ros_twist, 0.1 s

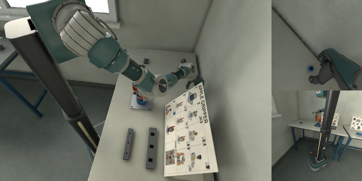R 659 -232 855, 0 0 -100, 91 -42 0, 46, tips 16 5 124, 15 88 125, 7 44 74, -10 40 66, -21 39 60. Base. Camera -13 -571 1653, 32 52 -79, 85 -53 -1

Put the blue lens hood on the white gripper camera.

twist: {linear: {x: -0.009, y: -0.006, z: -0.054}, angular: {x: 0.00, y: 0.00, z: 0.00}}
gripper: {position: 0.045}
thumb: {thumb_x: 0.000, thumb_y: 0.000, thumb_z: 0.000}
index: {index_x: 0.000, index_y: 0.000, index_z: 0.000}
middle: {middle_x: 0.000, middle_y: 0.000, middle_z: 0.000}
ring: {ring_x: 0.000, ring_y: 0.000, ring_z: 0.000}
little: {little_x: 0.000, little_y: 0.000, little_z: 0.000}
cmd_vel: {linear: {x: 0.000, y: 0.000}, angular: {z: 0.00}}
